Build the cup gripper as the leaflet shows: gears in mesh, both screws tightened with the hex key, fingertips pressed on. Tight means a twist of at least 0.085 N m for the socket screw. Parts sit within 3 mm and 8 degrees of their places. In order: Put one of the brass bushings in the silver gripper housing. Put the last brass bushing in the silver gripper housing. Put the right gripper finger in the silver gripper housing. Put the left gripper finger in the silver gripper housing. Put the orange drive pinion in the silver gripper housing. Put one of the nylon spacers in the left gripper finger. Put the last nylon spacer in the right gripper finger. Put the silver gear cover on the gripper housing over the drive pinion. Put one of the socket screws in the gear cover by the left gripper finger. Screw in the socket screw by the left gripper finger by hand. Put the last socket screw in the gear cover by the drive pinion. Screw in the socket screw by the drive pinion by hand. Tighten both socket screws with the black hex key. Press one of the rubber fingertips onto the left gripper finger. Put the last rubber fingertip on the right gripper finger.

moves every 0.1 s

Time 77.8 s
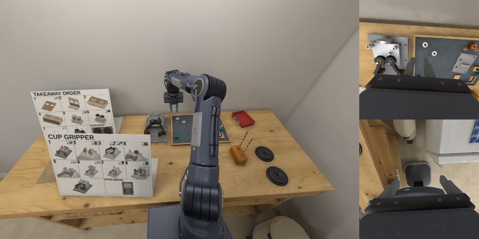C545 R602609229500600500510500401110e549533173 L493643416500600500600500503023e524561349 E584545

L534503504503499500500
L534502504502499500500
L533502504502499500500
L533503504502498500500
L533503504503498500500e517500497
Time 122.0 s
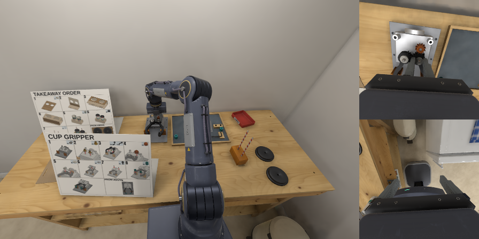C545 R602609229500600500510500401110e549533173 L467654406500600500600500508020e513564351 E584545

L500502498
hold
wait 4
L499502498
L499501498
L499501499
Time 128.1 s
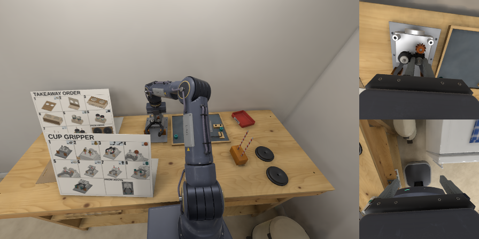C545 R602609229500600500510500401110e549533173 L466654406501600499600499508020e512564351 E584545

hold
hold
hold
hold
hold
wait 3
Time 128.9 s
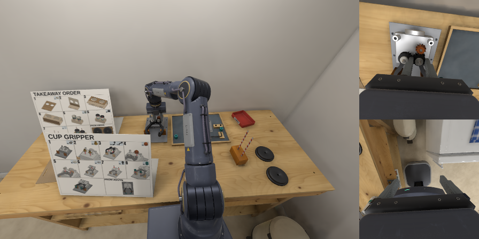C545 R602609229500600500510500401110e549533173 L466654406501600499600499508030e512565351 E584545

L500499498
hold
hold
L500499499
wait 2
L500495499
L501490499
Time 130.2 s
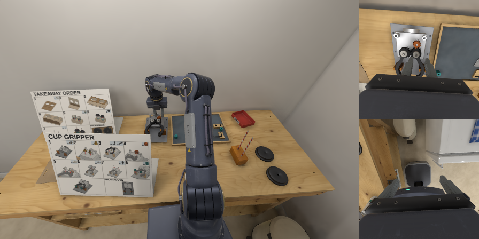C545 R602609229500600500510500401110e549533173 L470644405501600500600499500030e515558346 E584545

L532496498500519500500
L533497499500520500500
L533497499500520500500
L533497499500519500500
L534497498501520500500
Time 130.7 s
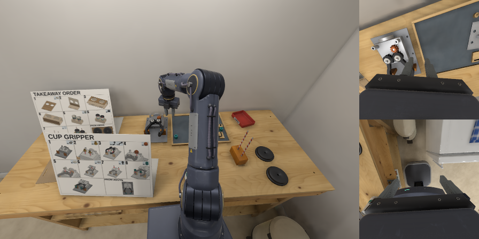C545 R602609229500600500510500401110e549533173 L487642405500600500594500466030e519552341 E584545

L534496498501520500500
L534496497500520500500
L533498498500520499500
L532501499500519499500
L530503500500519500500
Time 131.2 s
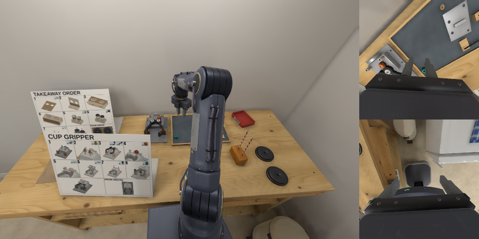C545 R602609229500600500510500401110e549533173 L505642404501600500576500436030e522548336 E584545

L528505499500520500500
L526506499500520500500
L525506499500519500500
L525506500500519500500
L526506501500520499500
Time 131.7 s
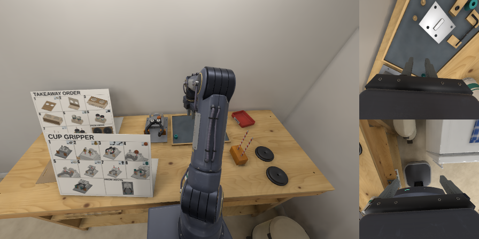C545 R602609229500600500510500401110e549533173 L517644405500600500553500415030e525549336 E584545

L527506501500520499500
L528505500500520500500
L528505500501520500500
L527504500501520500500
L525505499500519500500
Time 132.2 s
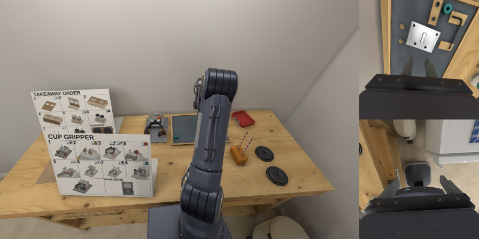C545 R602609229500600500510500401110e549533173 L532648405500600500519500402030e528550337 E584545

L525506499500518500500
L522512499500514499500
L517519499500509499500
L510520499
L506515500
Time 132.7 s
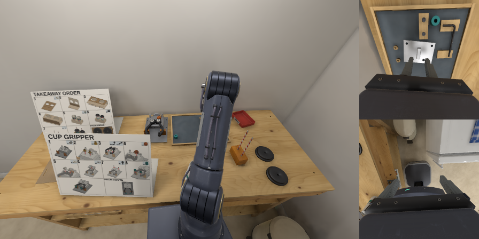C545 R602609229500600500510500401110e549533173 L543655405501600499494499400030e531554341 E584545

L502508499
hold
hold
hold
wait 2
L499501500
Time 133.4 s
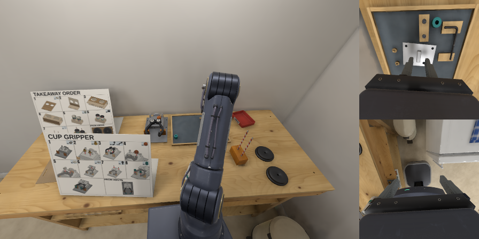C545 R602609229500600500510500401110e549533173 L544658405501600499495499400030e532555342 E584545

L499504500
L500507500
L501509500
L500510500
L499511500
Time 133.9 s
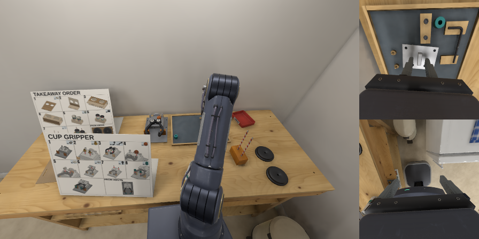C545 R602609229500600500510500401110e549533173 L544662406501600499495500400030e533557343 E584545

L499509499
L499507499
L499504500
hold
L499500499
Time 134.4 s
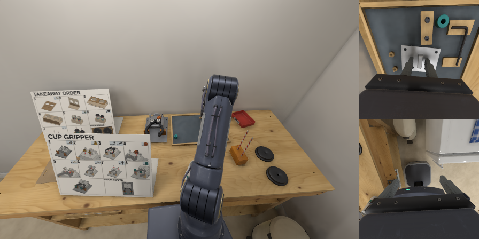C545 R602609229500600500510500401110e549533173 L544666406501600499495499400030e533559345 E584545

hold
hold
hold
L499499499500500500470
hold
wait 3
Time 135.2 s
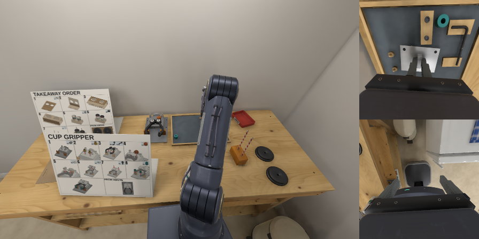C545 R602609229500600500510500401110e549533173 L544666406501600499495499400012e533559345 E584545

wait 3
L500494499
L500487499
L499476499
L498466499
L496461499500499500500
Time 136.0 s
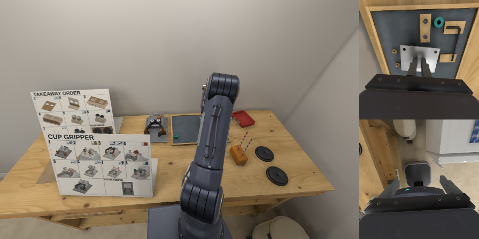C545 R602609229500600500510500401110e549533173 L544657406501600500495500400011e532555342 E584545

L493462500500496500500
L485472500500490500500
L478483500500485500500
L472491498500482500500
L471492497500481500500
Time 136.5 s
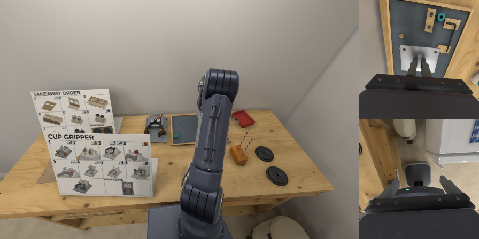C545 R602609229500600500510500401110e549533173 L536645406501600500514500401011e528550337 E584545

L471492497500481500500
L470492497500481501500
L470492496500481501500
L470493496500481500500
L470492497500481500500
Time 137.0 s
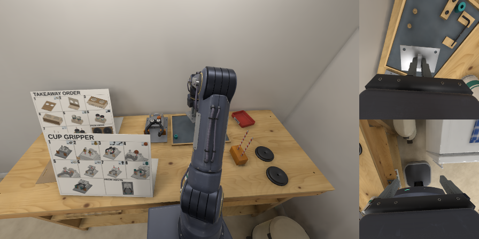C545 R602609229500600500510500401110e549533173 L523642405500600500543500410011e525548335 E584545

L471492498500481500500
L472492498500481500500
L472493497501481500500
L469494498500481501500
L467495500500480500500
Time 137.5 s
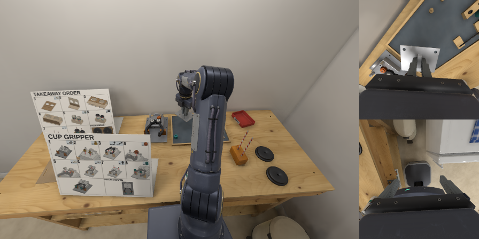C545 R602609229500600500510500401110e549533173 L508639404500600500571500429011e522547335 E584545

L465496504500480500500
L465498505500481500500
L465500504500481500500
L466501503501481500500
L467501503501481500500
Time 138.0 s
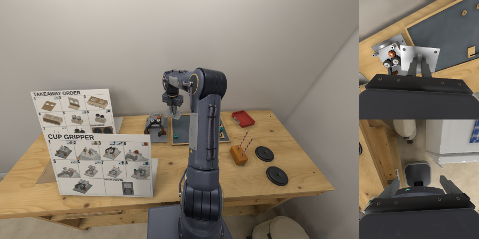C545 R602609229500600500510500401110e549533173 L489639407500600500592500461011e519552340 E584545

L467500504500481500500
L466500504500481500500
L466500504500481500500
L466502504500482501500
L466505505500484501500
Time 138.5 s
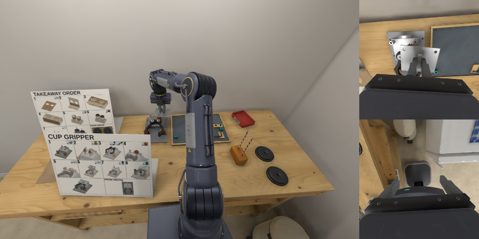C545 R602609229500600500510500401110e549533173 L472639409500600500600500494011e514559347 E584545

L471513505501490500500
L476518505501495500500
L483516504
L489509502
L495503500
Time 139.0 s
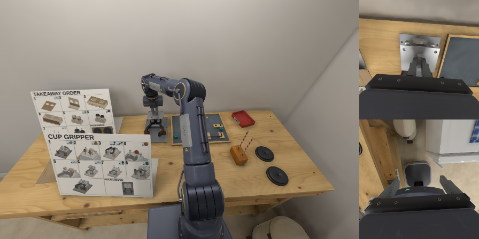C545 R602609229500600500510500401110e549533173 L461647412499600500600501504011e508567352 E584545

L498500499
hold
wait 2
L500500499
L501502499
L502503498
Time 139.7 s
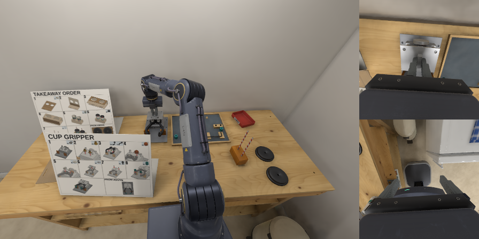C545 R602609229500600500510500401110e549533173 L461648412499600500600501504011e508567353 E584545

L502502498
L501502498
L500502499
L500502499
hold
